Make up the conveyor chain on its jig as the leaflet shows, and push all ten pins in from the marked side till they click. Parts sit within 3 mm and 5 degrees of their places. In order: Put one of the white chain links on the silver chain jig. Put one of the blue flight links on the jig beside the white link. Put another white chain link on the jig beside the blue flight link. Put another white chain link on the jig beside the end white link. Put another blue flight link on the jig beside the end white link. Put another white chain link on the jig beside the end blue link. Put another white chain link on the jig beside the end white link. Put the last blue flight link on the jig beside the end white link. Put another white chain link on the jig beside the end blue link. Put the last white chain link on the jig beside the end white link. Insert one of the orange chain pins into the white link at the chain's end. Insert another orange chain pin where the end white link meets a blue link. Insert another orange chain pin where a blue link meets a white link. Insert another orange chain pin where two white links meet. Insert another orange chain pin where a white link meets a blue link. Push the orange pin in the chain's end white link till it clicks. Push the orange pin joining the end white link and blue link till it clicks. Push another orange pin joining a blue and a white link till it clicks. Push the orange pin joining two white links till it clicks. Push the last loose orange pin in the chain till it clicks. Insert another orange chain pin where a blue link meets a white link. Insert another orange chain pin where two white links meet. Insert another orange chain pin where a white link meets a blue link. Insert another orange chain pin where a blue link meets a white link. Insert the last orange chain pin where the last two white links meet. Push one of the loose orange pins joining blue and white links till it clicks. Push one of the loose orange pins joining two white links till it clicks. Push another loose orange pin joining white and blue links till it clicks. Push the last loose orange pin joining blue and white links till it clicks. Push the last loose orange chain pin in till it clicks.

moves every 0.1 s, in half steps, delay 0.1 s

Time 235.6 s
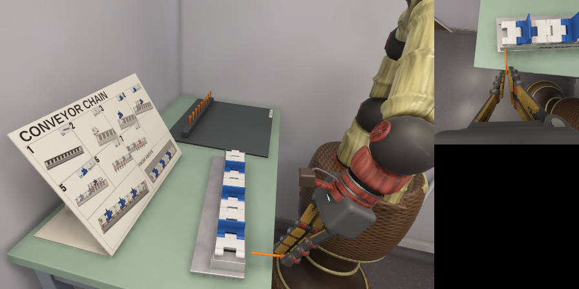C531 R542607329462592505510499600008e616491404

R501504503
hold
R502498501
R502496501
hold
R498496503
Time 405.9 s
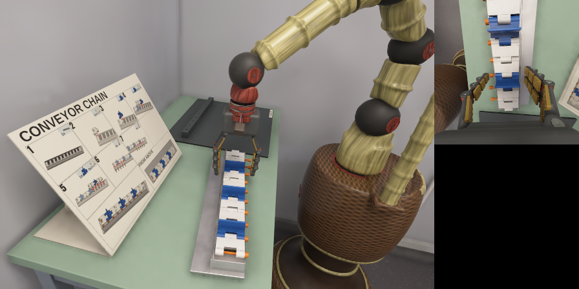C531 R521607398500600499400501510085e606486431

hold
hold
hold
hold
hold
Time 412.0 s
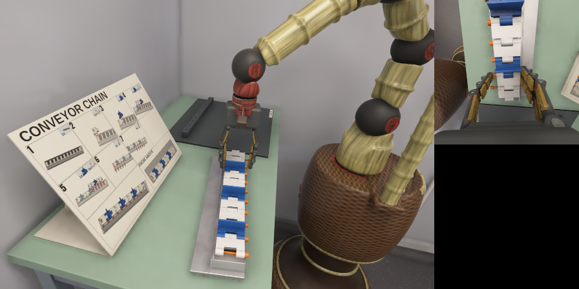C531 R523606407500600500400500510073e609485434

hold
hold
hold
R508498507
R512500514
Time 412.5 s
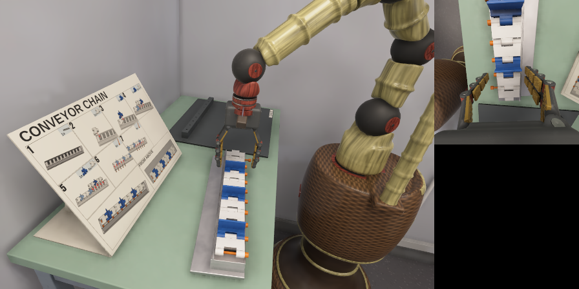C531 R523606408500600499400500510090e609485434

R513500524
R509500531
R507500535
R506500534
R499498525
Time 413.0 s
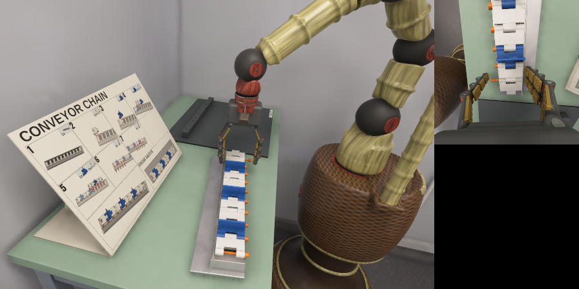C531 R525607415500600499400500510090e612484437

R493496515
R489496507
R489496503
R491496504
R493496503500500500465
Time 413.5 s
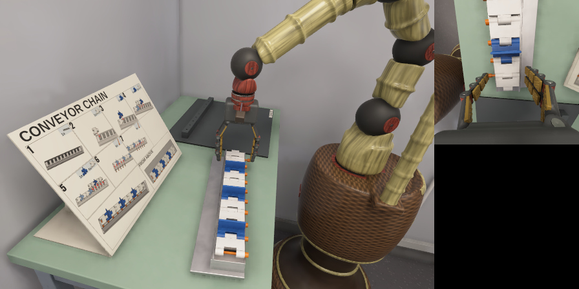C531 R522607417500600499400501510090e610484437

R503492502
R512490500
R514490499
hold
hold
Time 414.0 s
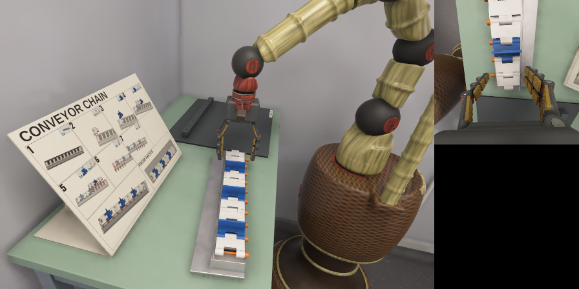C531 R523606417500600499400500510085e611484437

hold
hold
hold
R499498502
hold
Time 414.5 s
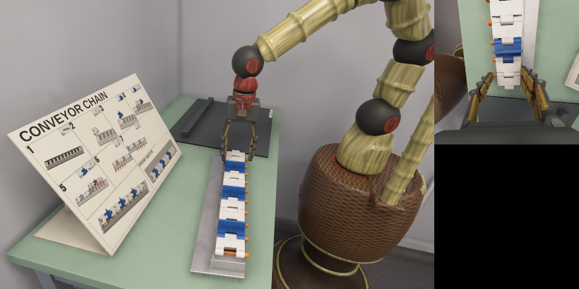C531 R524606417501600499401501510068e611484437

hold
hold
hold
hold
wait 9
R503498502499500502519
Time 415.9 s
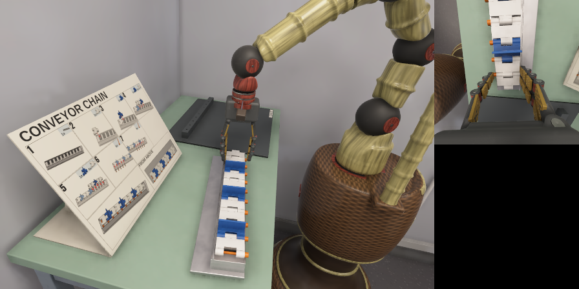C531 R523606417501600499400501510065e611484437

hold
hold
hold
R502498501
hold
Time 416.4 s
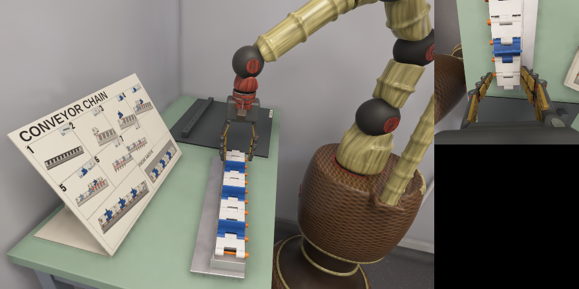C531 R523606417500600499400500510075e611484437

hold
hold
R504494500
R504484500
R503468502
R502444501
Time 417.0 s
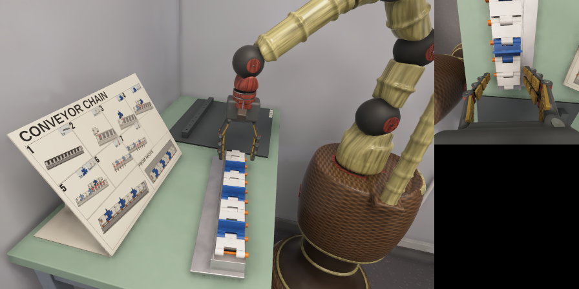C531 R524605417500600499400500510084e612484437

R502424501
R502408501
R502404501
R502408501
R502420501
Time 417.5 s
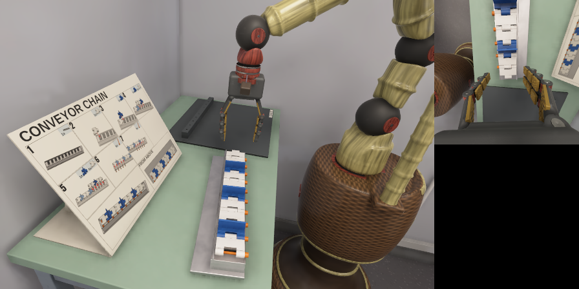C531 R524587417500600499400500510084e619479439

R502442501
R502464501
hold
R502494501
hold
